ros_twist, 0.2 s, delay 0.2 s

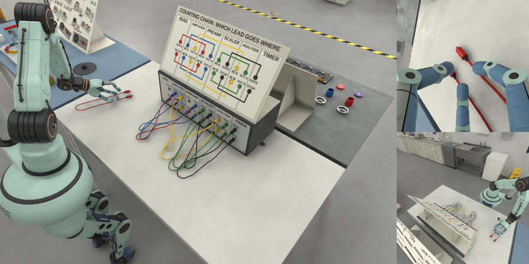R 417 216 45, 75 -32 -58, -53 23 -82, 30, tips 0 -22 147, 20 12 147, -20 11 147. Base. Camera -142 -852 925, 52 46 -72, 66 -75 0

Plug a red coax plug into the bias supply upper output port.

twist: {linear: {x: 0.058, y: -0.026, z: -0.015}, angular: {x: 0.00, y: 0.00, z: 0.00}}
gripper: {position: 0.029}
thumb: {thumb_x: 0.000, thumb_y: 0.005, thumb_z: 0.000}
index: {index_x: 0.000, index_y: 0.000, index_z: 0.000}
middle: {middle_x: 0.006, middle_y: 0.000, middle_z: 0.000}
cmd_vel: {linear: {x: 0.000, y: 0.000}, angular: {z: 0.00}}
